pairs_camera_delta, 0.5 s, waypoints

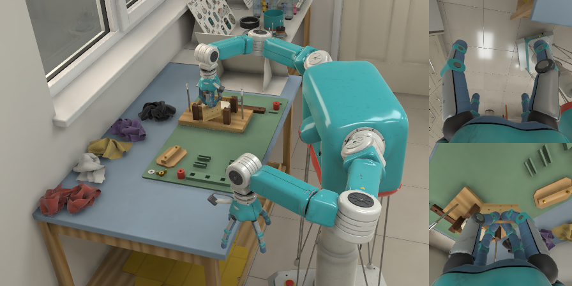R -13 -152 2032, 7 80 59, -97 -8 23, 8, tips 0 -10 123, 10 0 123, 0 12 123, -12 0 123. L 86 243 1413, 6 82 57, -54 -45 71, 126, tips 0 73 123, 73 0 123, 0 -73 123, -73 0 123. Base. Camera 1224, -6 -82 -57

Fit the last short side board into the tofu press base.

R: position x=+41 y=-59 z=+70 rotation rx=-1.3 ry=-27.8 rz=-21.7 grip=-8 thumb thumb_x=-1 thumb_y=+16 thumb_z=-10 index index_x=-20 index_y=-1 index_z=-14 middle middle_x=-3 middle_y=-22 middle_z=-14 ring ring_x=+24 ring_y=-1 ring_z=-15 | L: position x=+0 y=+0 z=+0 | base forward=+0 left=+0 turn_left=+0.0
